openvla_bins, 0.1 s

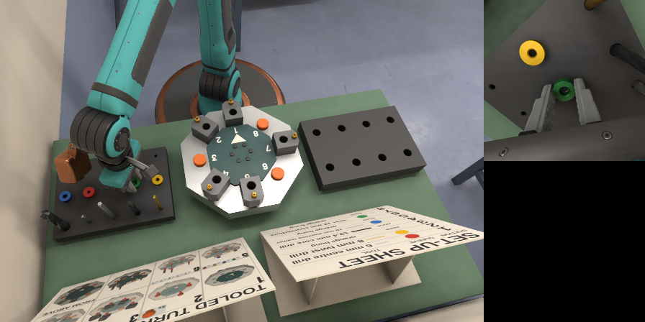R -268 53 790, -3 47 88, -22 86 -47, 26. Camera 777, 3 -47 -88

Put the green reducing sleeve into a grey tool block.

128 122 118 128 128 128 2
